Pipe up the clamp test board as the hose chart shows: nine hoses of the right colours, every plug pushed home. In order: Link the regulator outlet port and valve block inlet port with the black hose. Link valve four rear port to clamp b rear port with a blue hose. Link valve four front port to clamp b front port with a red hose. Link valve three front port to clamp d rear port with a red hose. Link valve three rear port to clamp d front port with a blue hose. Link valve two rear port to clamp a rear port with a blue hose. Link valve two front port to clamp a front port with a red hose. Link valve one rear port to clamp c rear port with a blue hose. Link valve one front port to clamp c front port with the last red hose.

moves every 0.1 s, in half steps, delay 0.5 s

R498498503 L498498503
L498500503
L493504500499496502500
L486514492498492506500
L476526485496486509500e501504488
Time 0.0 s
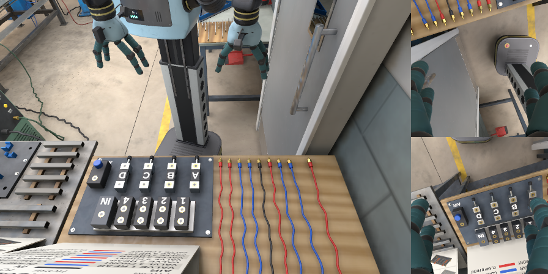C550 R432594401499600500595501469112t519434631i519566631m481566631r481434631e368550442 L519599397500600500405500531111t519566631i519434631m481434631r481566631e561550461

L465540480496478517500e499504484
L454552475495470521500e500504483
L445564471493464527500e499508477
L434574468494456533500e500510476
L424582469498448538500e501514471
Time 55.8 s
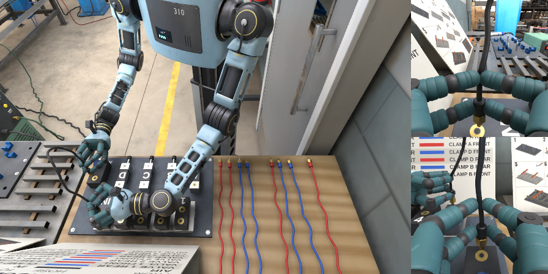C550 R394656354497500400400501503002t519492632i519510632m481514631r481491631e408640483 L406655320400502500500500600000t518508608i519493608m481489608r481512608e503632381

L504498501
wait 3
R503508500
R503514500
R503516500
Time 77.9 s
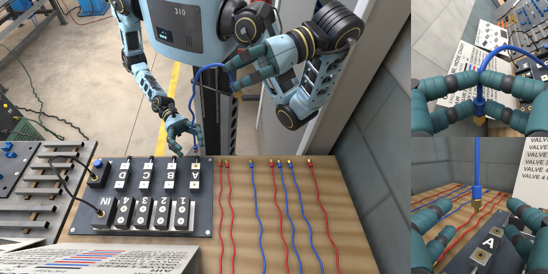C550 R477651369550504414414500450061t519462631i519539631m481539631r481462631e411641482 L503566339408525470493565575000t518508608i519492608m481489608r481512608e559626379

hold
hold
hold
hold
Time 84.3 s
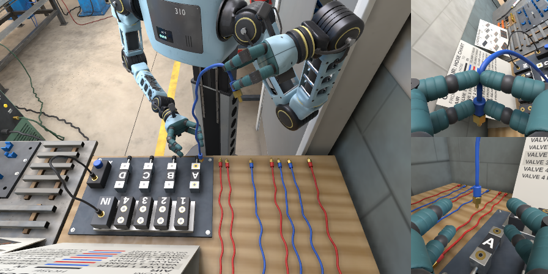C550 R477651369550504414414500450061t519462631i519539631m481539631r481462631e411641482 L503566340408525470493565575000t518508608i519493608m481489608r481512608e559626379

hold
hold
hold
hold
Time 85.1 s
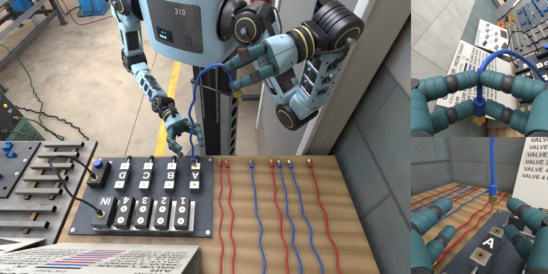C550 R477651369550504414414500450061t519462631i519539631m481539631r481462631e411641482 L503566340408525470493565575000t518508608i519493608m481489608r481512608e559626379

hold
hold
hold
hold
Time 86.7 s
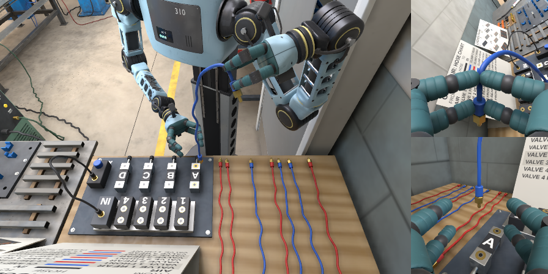C550 R477651369550504414414500450061t519462631i519539631m481539631r481462631e411641482 L503566340408525470493565575000t518508608i519493608m481489608r481512608e559626379

hold
hold
hold
hold
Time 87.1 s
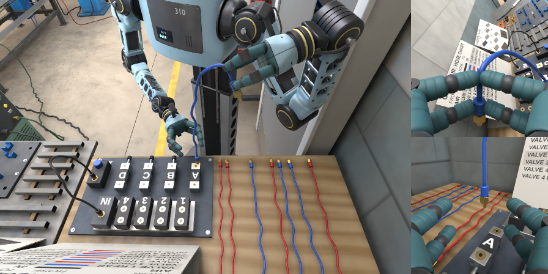C550 R477651369550504414414500450061t519462631i519539631m481539631r481462631e411641482 L503566340408525470493565575000t518508608i519493608m481489608r481512608e559626379

hold
hold
hold
hold
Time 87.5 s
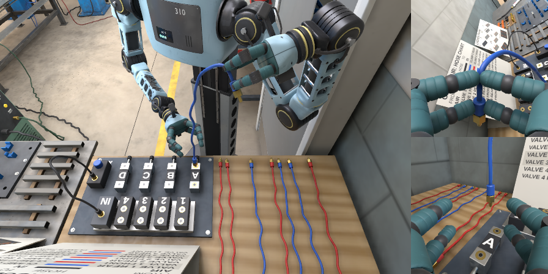C550 R477651369550504414414500450061t519462631i519539631m481539631r481462631e411641482 L503566340408525470493565575000t518508608i519493608m481489608r481511608e559626379

hold
hold
hold
hold
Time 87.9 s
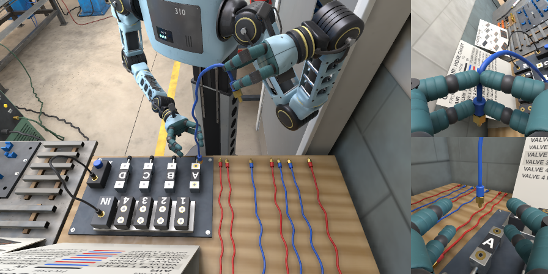C550 R477651369550504414414500450061t519462631i519539631m481539631r481462631e411641482 L503566340408525470493565575000t518508608i519493608m481489608r481511608e559626379

hold
hold
hold
hold
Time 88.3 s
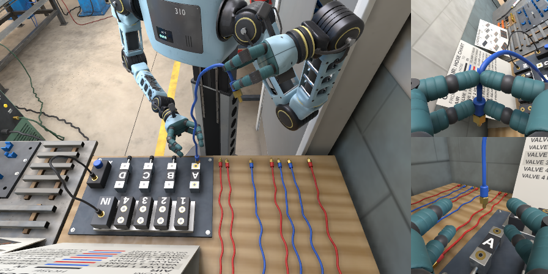C550 R477651369550504414414500450061t519462631i519539631m481539631r481462631e411641482 L503566340408525470493565575000t518508608i519493608m481489608r481511608e559626379

hold
hold
hold
hold
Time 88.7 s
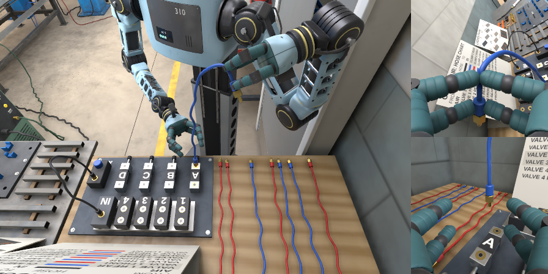C550 R477651369550504414414500450061t519462631i519539631m481539631r481462631e411641482 L503566340408525470493565575000t518508608i519493608m481489608r481511608e559626379

hold
hold
hold
hold
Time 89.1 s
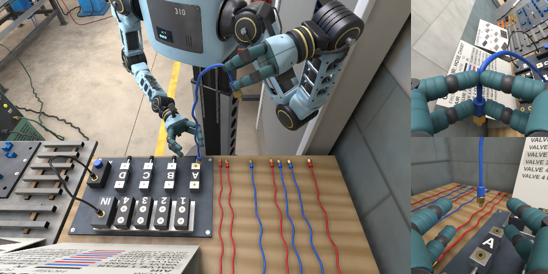C550 R477651369550504414414500450061t519462631i519539631m481539631r481462631e411641482 L503566340408525470493565575000t518508608i519493608m481489608r481511608e559626379

hold
hold
hold
hold
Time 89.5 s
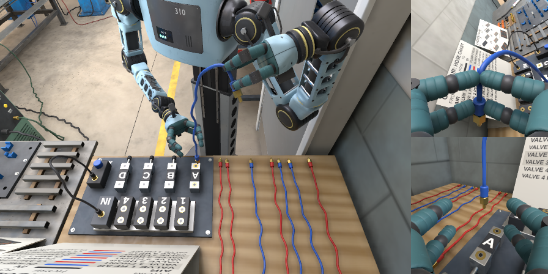C550 R477651369550504414414500450061t519462631i519539631m481539631r481462631e411641482 L503566340408525470493565575000t518508608i519493608m481489608r481511608e559626379

hold
hold
hold
hold
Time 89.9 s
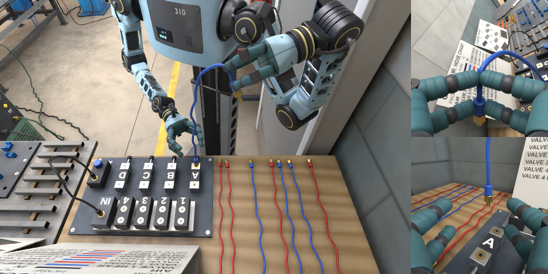C550 R477651369550504414414500450061t519462631i519539631m481539631r481462631e411641482 L503566340408525470493565575000t518508608i519493608m481489608r481511608e559626379

hold
R502482487t500503500i500498500m500498500r500503500
R508464469t500505500i500495500m500495500r500505500
R517456448t500505500r500505500
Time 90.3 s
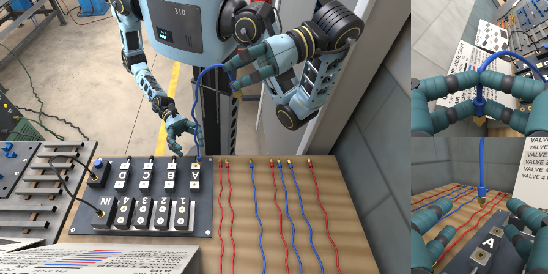C550 R477651369550504414414500450061t519462631i519539631m481539631r481462631e411641482 L503566340408525470493565575000t518508608i519493608m481489608r481511608e559626379

R524460438t500505500i500495500m500495500r500505500
R527472438t500503500i500496500m500496500r500504500
R526484450t500512497i500481496m500482496r500518496
R518492468t500505499i500493499m500493499r500507499
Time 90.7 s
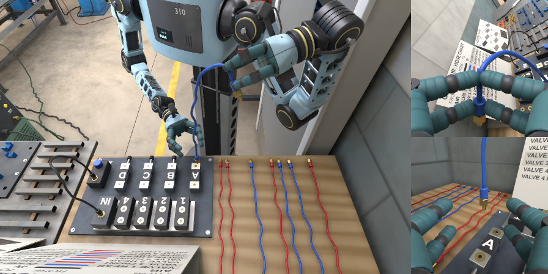C550 R477650368550504414414500450059t519463631i519538631m481538631r481463631e411641482 L503566340408525470493565575000t518508608i519493608m481489608r481511608e559626379

Rt500498500i500502500m500501500r500498500
Rt500494502r500492502
Rm500506501
hold
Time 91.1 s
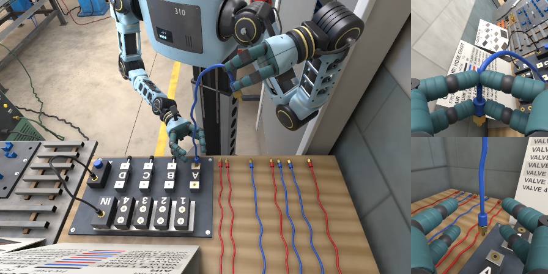C550 R482644357550503414414500450047t519469631i519532631m481532631r481468631e410641469 L503567339408525470493565575000t518508608i519493608m481489608r481511608e559626379

hold
hold
hold
R499500504
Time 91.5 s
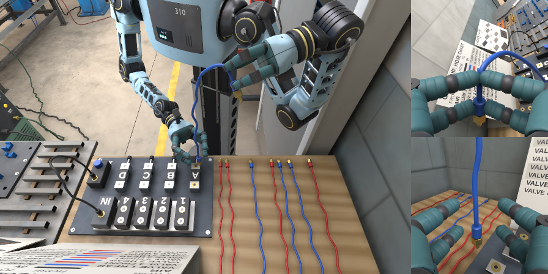C550 R483643354550504414414500450044t519470631i519529631m481529631r481471631e412641465 L503566340408525470493565575000t518508608i519493608m481489608r481511608e559626379

hold
hold
hold
hold
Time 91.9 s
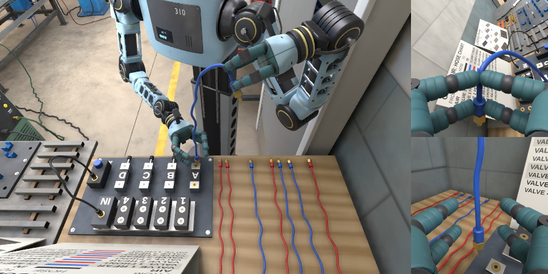C550 R483643354550504414414500450046t519469631i519531631m481531631r481469631e412641465 L503566339408525470493565575000t518508608i519493608m481489608r481511608e559626379

hold
hold
hold
hold
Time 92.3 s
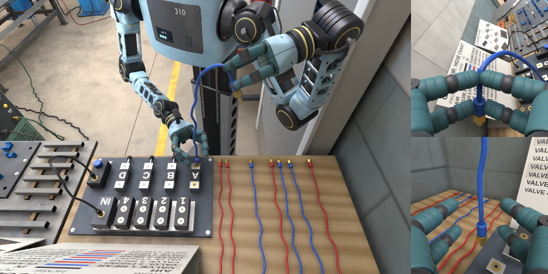C550 R483643354550504414414500450046t519469631i519531631m481531631r481469631e412641465 L503566340408525470493565575000t518508608i519493608m481489608r481511608e559626379

hold
hold
hold
hold
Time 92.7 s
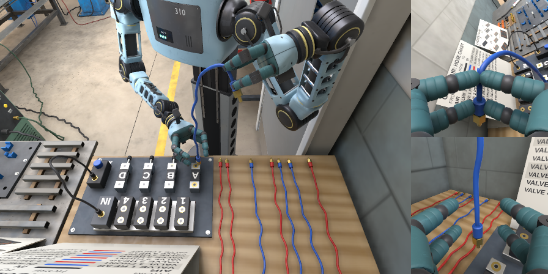C550 R483643354550504414414500450046t519469631i519531631m481531631r481469631e412641465 L503566339408525470493565575000t518508608i519493608m481489608r481511608e559626379

hold
hold
hold
hold
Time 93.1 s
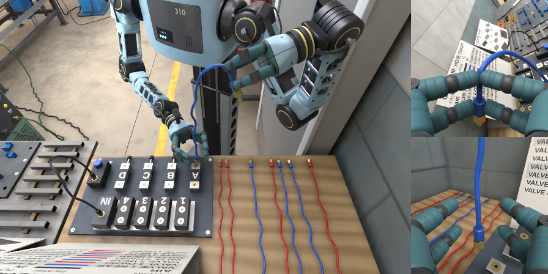C550 R483643354550504414414500450046t519469631i519531631m481531631r481469631e412641465 L503566340408525470493565575000t518508608i519493608m481489608r481511608e559626379

hold
hold
hold
hold
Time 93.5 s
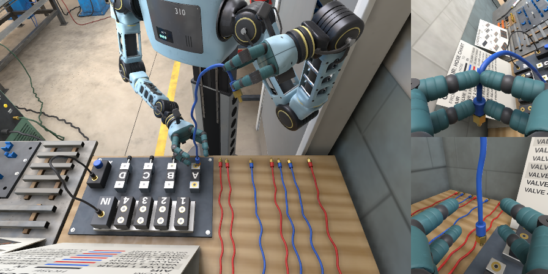C550 R483643354550504414414500450046t519469631i519531631m481531631r481469631e412641465 L503566340408525470493565575000t518508608i519493608m481489608r481511608e559626379

hold
hold
hold
hold
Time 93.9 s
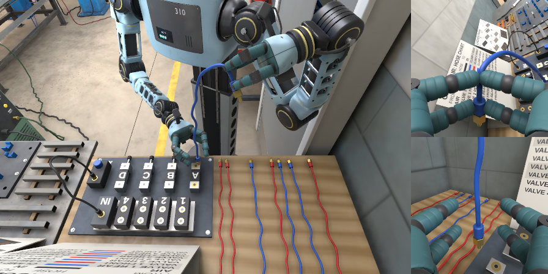C550 R483643354550504414414500450046t519469631i519531631m481531631r481469631e412641465 L503566340408525470493565575000t518508608i519493608m481489608r481511608e559626379

hold
hold
hold
hold
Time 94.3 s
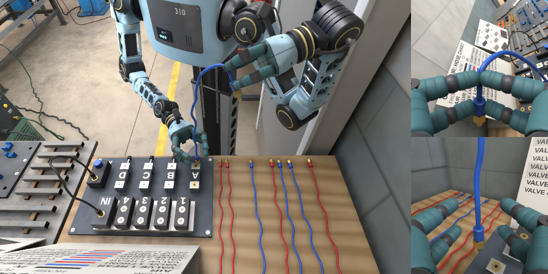C550 R483643354550504414414500450046t519469631i519531631m481531631r481469631e412641465 L503566340408525470493565575000t518508608i519493608m481489608r481511608e559626379

hold
hold
hold
hold
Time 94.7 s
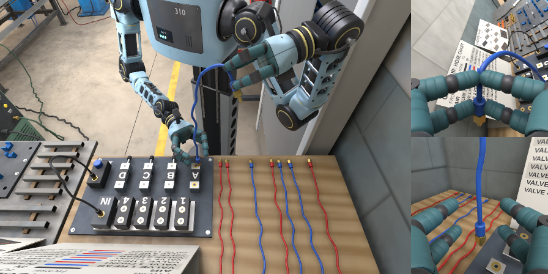C550 R483643354550504414414500450046t519469631i519531631m481531631r481469631e412641465 L503566340408525470493565575000t518508608i519493608m481489608r481511608e559626379

hold
hold
R498498506t500505500i500496500m500495500r500505500
R496498509i500495500
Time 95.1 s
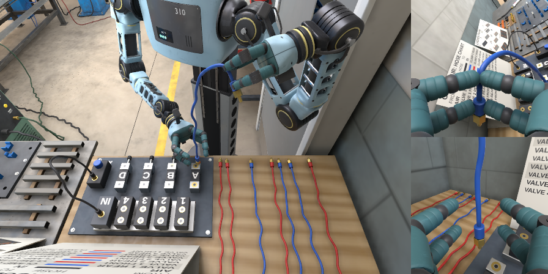C550 R483643354550504414414500450046t519469631i519531631m481531631r481469631e412641465 L503566340408525470493565575000t518508608i519493608m481489608r481511608e559626379

Rt500505500m500495500r500505500
Rt500506500i500495500m500495500r500505500
Rt500506500i500495500m500495500r500505500
Rt500506500m500495500r500505500
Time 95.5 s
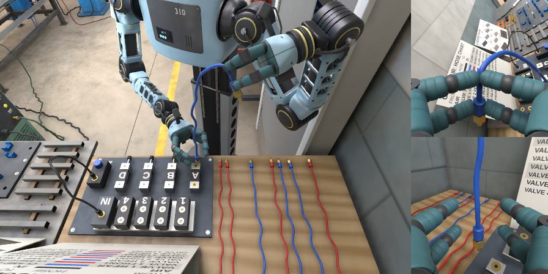C550 R483643354550504414414500450046t519469631i519531631m481531631r481469631e412641465 L503566340408525470493565575000t518508608i519493608m481489608r481511608e559626379

Rt500506500i500496500m500495500r500505500
Rt500506500i500496500m500495500r500505500
Rt500506500i500496500m500495500r500505500
Rt500506500i500496500m500495500r500505500
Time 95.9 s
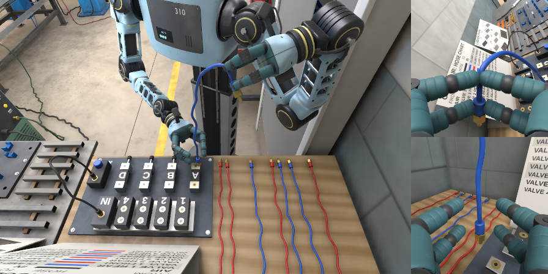C550 R483643355550504414414500450033t519476631i519526631m481525631r481475631e412641466 L503566340408525470493565575000t518508608i519493608m481489608r481511608e559626379

Rt500506500i500496500m500495500r500505500
Rt500506500i500496500m500495500r500505500
Rt500506500i500496500m500495500r500505500
Rt500506500i500496500m500495500r500505500
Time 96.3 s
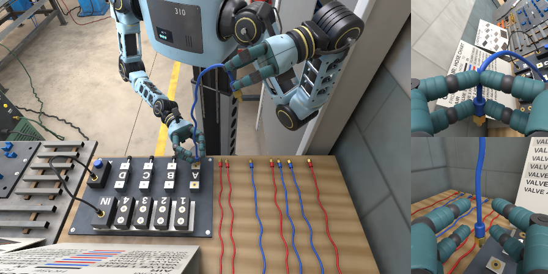C550 R483643355550504414414500450021t519484631i519521631m481519631r481481631e412641466 L503566339408525470493565575000t518508608i519493608m481489608r481511608e559626379

Rt500506500i500496501m500500499r500501500
Rt500506499i500496500m500500499r500500499
Rt500506499i500495500
Ri500493500
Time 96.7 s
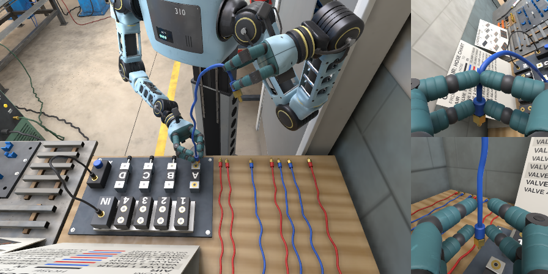C550 R483643355550504414414500450011t519490631i519517631m481514631r481486631e412641466 L503566340408525470493565575000t518508608i519493608m481489608r481511608e559626379

Rt500506497i500494497m500495498r500506498
Rt500511494i500486494m500487495r500514495
Rt500516491i500479490m500481492r500520491
Rt500517491i500478489m500480491r500520490
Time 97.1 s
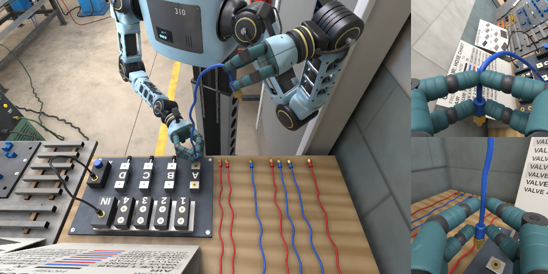C550 R483643355550504414414500450004t519495632i519514632m481515631r481487632e412641466 L503566339408525470493565575000t518507608i519493608m481489608r481511608e559626379

Rm500480491r500519491
hold
hold
hold
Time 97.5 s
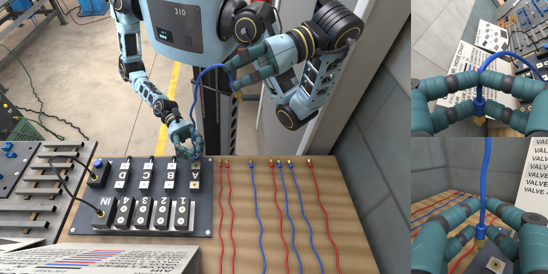C550 R483643355550504414414500450003t519495632i519514632m481514631r481489631e412641466 L503566340408525470493565575000t518507608i519493608m481489608r481511608e559626379

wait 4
R490504503497498500500 L485518494505504503500
R480510501496496499500 L468538482507508507500
R468516500494496498500 L450562470512514511500
R462520498495496497500 L438578463516516512500
R457524499495496497500 L427594458521518515500
R455526498494496498500 L419604455524518515500
R455526498494500498500i500478490 L412612455525518513500
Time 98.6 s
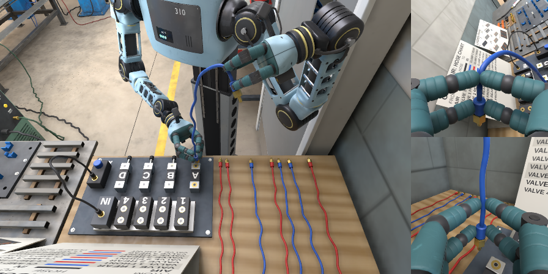C550 R483643355550504414414500450002t519495632i519514632m481513631r481490630e411641466 L503567339408525470493565575000t518508608i519493608m481489608r481511608e558626379

R456526496493502500500 L409614455526516511500
R459524496494504498500 L405616457528514512500
R460522494494506501500 L404614462529512511500
R466522493497510500500 L402614465529510508500e440512499
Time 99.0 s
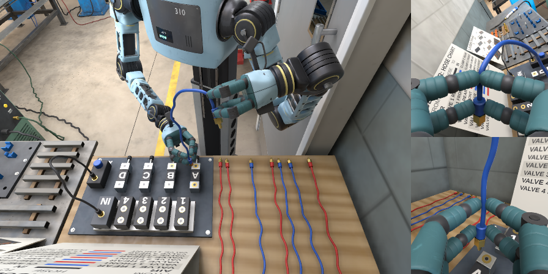C550 R478646355552501415415500448002t519495632i519514631m481513631r481490630e408641467 L494577334404521479495559581000t518508608i519493608m481489608r481511608e552632385

R469520492496512502500 L400612468527508507500
R471518492496514502500 L399614473527506507500
R474518492498518503500 L397612476528504505500
R480514491499520504500 L395610482528502505500
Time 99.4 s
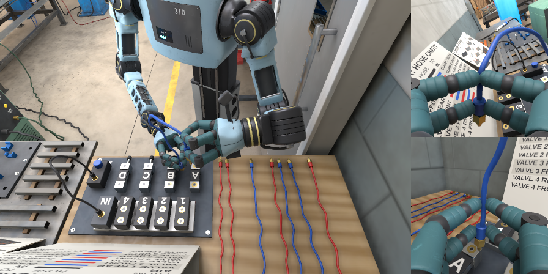C550 R469651353553497415415498447002t519495632i519514632m481513631r481490630e408641468 L477598325401513494501544590000t518508608i519493608m481489608r481511608e544637388

R483512490501522506500 L396608485527498504500
R487510491501522506500 L399602490523496502500
R491510491502524504500 L406594495522494501500
R496508492502522504500 L412582499520494499500
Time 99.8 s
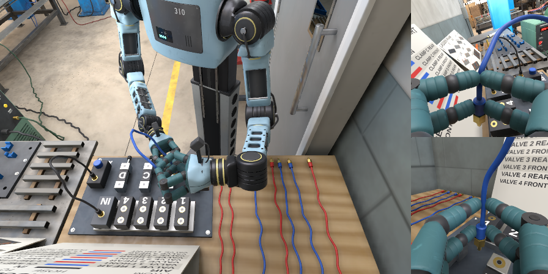C550 R464655352548495413412497452002t519495632i519514632m481513631r481490630e412641470 L462615320400508502504530595000t518508608i519493608m481489608r481511608e534639388

R497506493502520504500 L422572503516494499500
R498504496503516502500 L432558503511494498500
R500502497503512502500 L443548504508494499500
R500500500502508501500 L454538502
